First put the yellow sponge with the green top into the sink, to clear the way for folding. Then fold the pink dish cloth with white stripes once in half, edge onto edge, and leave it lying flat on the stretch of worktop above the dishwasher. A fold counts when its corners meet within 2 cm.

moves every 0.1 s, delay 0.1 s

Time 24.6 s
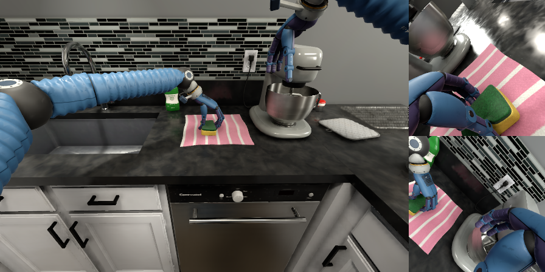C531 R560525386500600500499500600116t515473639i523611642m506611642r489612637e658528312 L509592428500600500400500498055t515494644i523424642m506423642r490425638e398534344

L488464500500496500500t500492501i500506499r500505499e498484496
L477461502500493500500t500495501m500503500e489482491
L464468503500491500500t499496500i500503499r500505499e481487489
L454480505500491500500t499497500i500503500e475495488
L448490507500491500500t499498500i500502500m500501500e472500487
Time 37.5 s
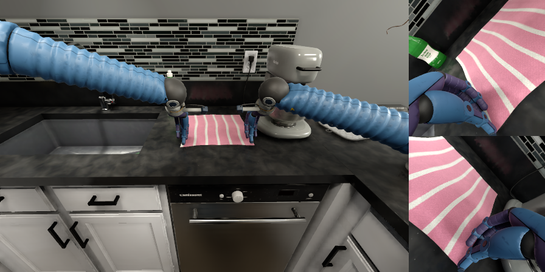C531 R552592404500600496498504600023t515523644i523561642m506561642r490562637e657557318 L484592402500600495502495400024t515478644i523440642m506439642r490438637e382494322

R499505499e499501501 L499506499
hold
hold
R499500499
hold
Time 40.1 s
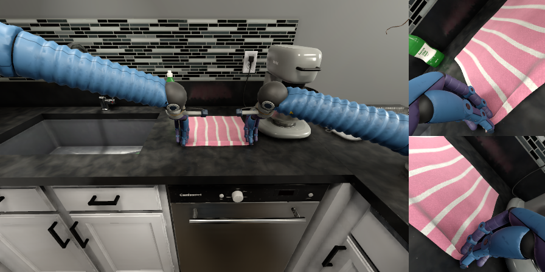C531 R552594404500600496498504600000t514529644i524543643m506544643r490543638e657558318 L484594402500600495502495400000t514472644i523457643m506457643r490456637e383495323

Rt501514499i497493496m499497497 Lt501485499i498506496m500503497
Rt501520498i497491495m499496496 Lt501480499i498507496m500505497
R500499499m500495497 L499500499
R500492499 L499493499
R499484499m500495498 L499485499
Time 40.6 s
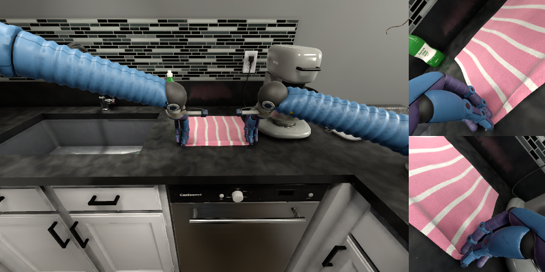C531 R552594404500600496498504600000t514531644i524543643m506544642r490542638e658558318 L484594402500600495502495400000t515470644i523457642m506457642r490458637e383495323

R499478499 L499479499
R499479498m499494497 L498479498
R499487498 L498486498
hold
R499498500 L500499500
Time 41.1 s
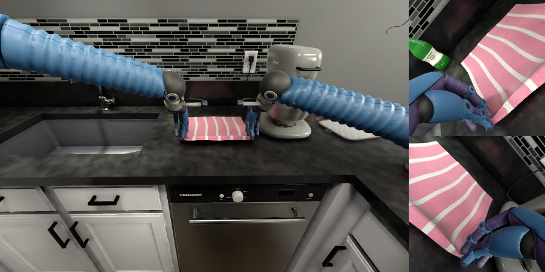C531 R552586404500600496498504600000t514532644i524543643m506544642r490542638e657554318 L484586402500600496502496400000t515469644i523457642m506457642r490458637e381493320

hold
hold
hold
hold
hold
R499488497 L499489496e503495498
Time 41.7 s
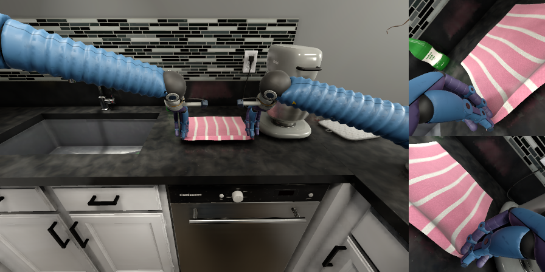C531 R552586404500600496498504600000t514532644i524543643m506544642r490542638e657554318 L484587402500600495502495400000t515469644i523457642m506457642r490458637e381493320

R500476494 L499477494
R500462490 L499462490
R499453488 L499453488e497484487
R498448487 L499448487e499481485
R499446487 L499446487e499482485
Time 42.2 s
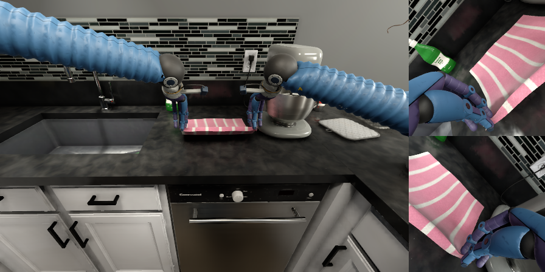C531 R552573400500600496498504600000t514532644i524543643m506544642r490542638e657548318 L484573398500600496502496400000t515469644i523457642m506457642r490458637e380486315

R500447487 L499447487e499485485
R499446488 L499447488e500485485
R499447487 L500447487e500486486
R499446487 L499446487e501485487
R500447487 L499447487e502486488
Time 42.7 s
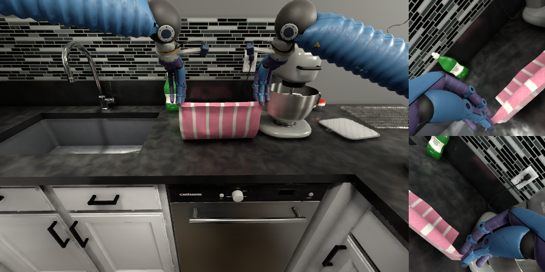C531 R552545394499600496498504600000t514532644i524543643m506544642r490542638e655536318 L484545392500600496502496400000t515469644i523457642m506457642r490458637e379476305

R499450487 L499451487e503488489
R499461490 L500461490e503492493
R499472494 L499472493e503494496
R499484496 L499485497
hold
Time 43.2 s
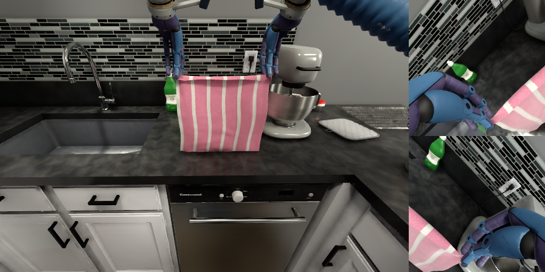C531 R552523389500600496498504600000t514532644i524543643m506544642r490542638e652525318 L484524387500600496502496400000t515469644i523457642m506457642r490458637e379470298

hold
L499499498
hold
L499498498
hold
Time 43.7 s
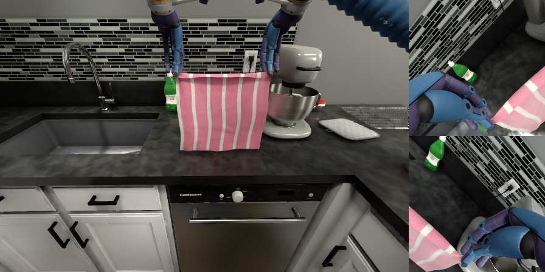C531 R552522389500600496498504600000t514532644i524543643m506544642r490542638e651525318 L484523387500600495502495400000t515469644i523457642m506457642r490458637e379469298

hold
hold
hold
hold
hold
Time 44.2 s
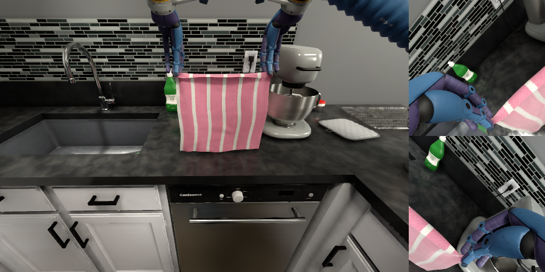C531 R552522389500600496498504600000t514532644i524543643m506544642r490542638e651525318 L484522387500600495502495400000t515469644i523457642m506457642r490458637e379469298

hold
hold
hold
hold
hold
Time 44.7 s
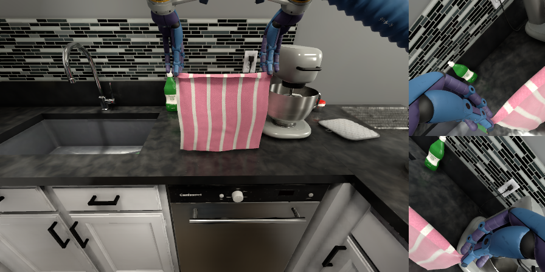C531 R552522389500600496498504600000t514532644i524543643m506544642r490542638e651525318 L484522387500600495502495400000t515469644i523457642m506457642r490458637e379469298

hold
hold
hold
hold
hold
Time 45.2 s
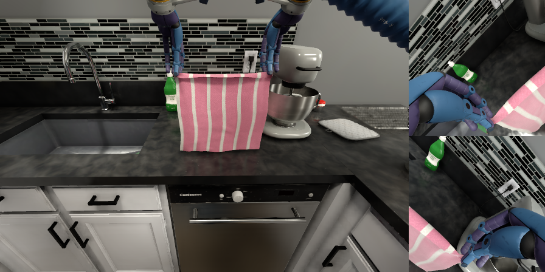C531 R552522389500600496498504600000t514532644i524543643m506544642r490542638e651525318 L484522387500600495502495400000t515469644i523457642m506457642r490458637e379469298

hold
hold
hold
hold
hold
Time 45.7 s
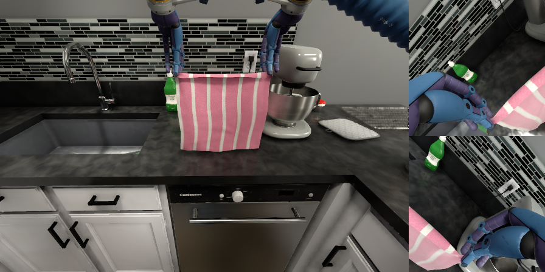C531 R552522389500600496498504600000t514532644i524543643m506544642r490542638e651525318 L484522387500600495502495400000t515469644i523457642m506457642r490458637e379469298

hold
hold
hold
hold
hold
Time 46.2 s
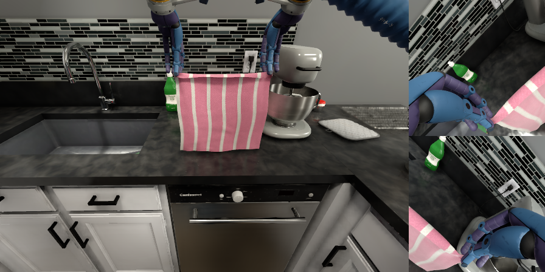C531 R552522389500600496498504600000t514532644i524543643m506544642r490542638e651525318 L484522387500600495502495400000t515469644i523457642m506457642r490458637e379469298

hold
R499505507 L499505506
R499513515 L498513515
R498522525 L498522526
R498527532 L498527532e510514522
R498530535 L498529535e512515523
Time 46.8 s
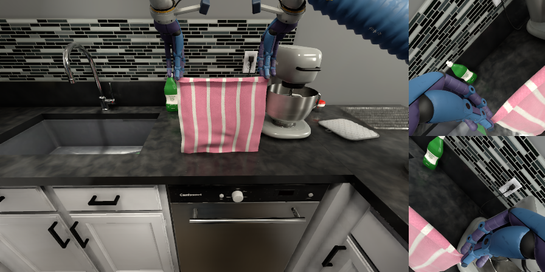C531 R552527395500600496498504600000t514532644i524543643m506544642r490542638e650528320 L484528393500600495502495400000t515469644i523457642m506457642r490458637e380472303

R499529534 L498530534e512516524
R499529534 L498530534
R498529534 L498529534
R497531535 L498531535
R498530535 L498530535e515520525
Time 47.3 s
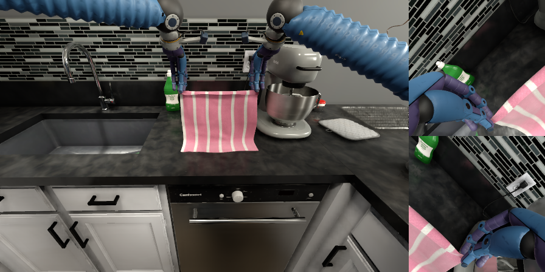C531 R552544414500600495498505600000t514532644i524543643m506544642r490542638e646535326 L484544412500600495502495400000t515469644i523457642m506457642r490458637e385480314

R499530534 L498530535e516519523
R499527532 L498527532
R499522526 L498522525
R498514518 L498514518
R498506508 L499507508
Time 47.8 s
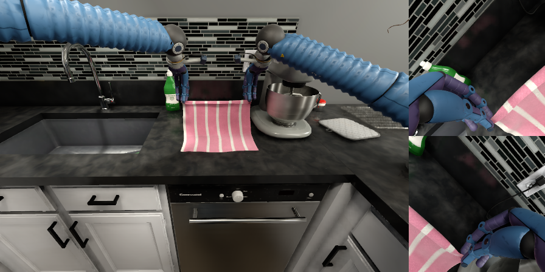C531 R552559431500600495498505600000t514532644i524543643m506544642r490542638e640542331 L483560429500600495502495400000t515469644i523457642m506457642r490458637e392490324

hold
L499498498
hold
hold
R499499500
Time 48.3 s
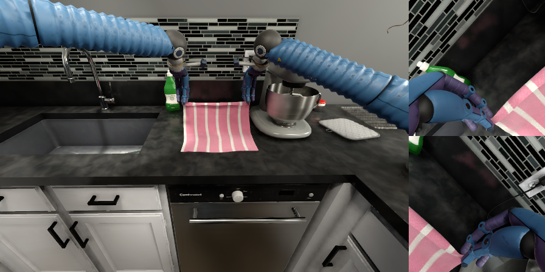C531 R551561434500600496498504600000t514532644i524543643m506544642r490542638e639543332 L483562432500600495502495400000t515469644i523457642m506457642r490458637e393491325

hold
R499498499
R499498499
L499498499
hold
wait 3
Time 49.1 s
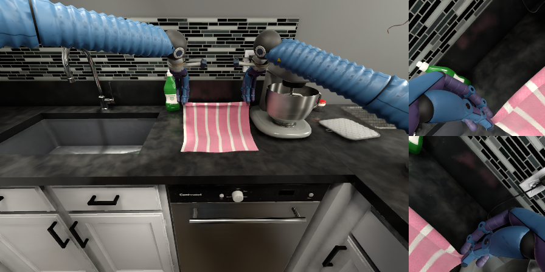C531 R551562434500600496498504600000t514532644i524543643m506545642r490542638e639543332 L483562432500600495502495400000t515469644i523457642m506457642r490458637e393491325

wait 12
R500503490 L500503490
R501508481 L500508481e497499498
R502513471 L501513471e493498495
R502517463 L502516464e491499495
R502520460 L502521461e489501495
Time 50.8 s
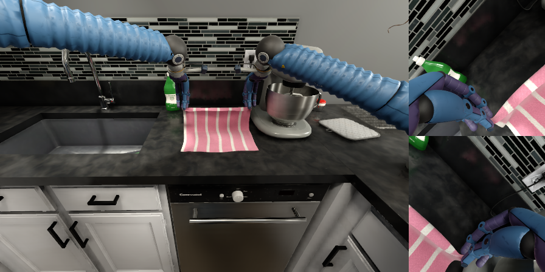C531 R552567426500600496498504600000t514532644i524543643m506545642r490542638e644545329 L484567423500600496502496400000t515469644i523457642m506457642r490458637e390490323

R502520461 L502521462e491501496
R501520464 L501520465e492502497
R500519467 L500518468e493502497
R500517469 L500518469e494503498
R500517469 L500519469e495503499
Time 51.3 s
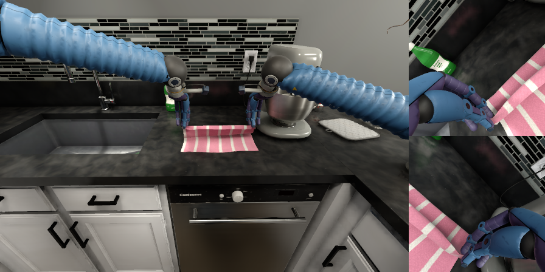C531 R553577409500600497498503600000t514532644i524543643m506545642r490542638e655551320 L485577407500600496502496400000t515469644i523457642m506457642r490458637e384489319

R500517470 L500518470
R500518471 L499517472
R499517478 L499517479
R499516486 L499516486
R499514493e502504498 L499515492e503506506
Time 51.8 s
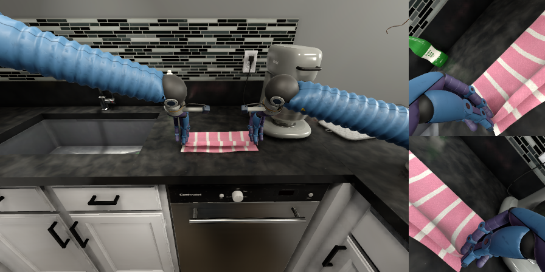C531 R553588394500600496498504600000t514532644i524543643m506545642r490542638e661556314 L485588392500600496502496400000t515469644i523457642m506457642r490458637e381490318

R499513496 L499513496
R500506498 L500506498
hold
R499498499
hold
hold
